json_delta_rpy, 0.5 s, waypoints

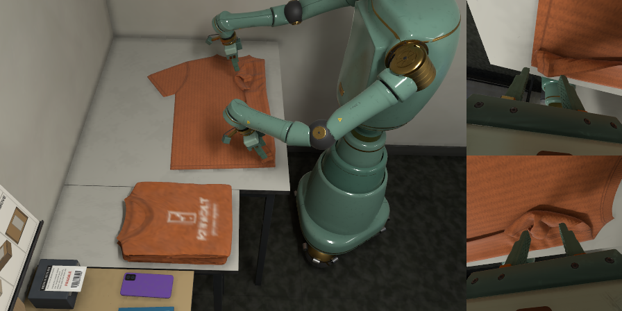R 518 -305 83, -26 0 -96, 1 -100 0, 50. L 444 176 70, -47 0 -88, 1 -100 0, 50. Base. Camera 617 1228 1255, -4 -65 -76, -100 4 2

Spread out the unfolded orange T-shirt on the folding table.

{"right": {"position": {"x": 19.8, "y": -1.1, "z": 24.6}, "rotation": {"roll": 0.2, "pitch": -12.1, "yaw": 0.0}}, "left": {"position": {"x": 18.0, "y": -0.9, "z": 29.4}, "rotation": {"roll": 0.1, "pitch": -14.1, "yaw": -0.1}}, "base": {"forward": -0.1, "left": 0.2, "turn_left": 0.0}}
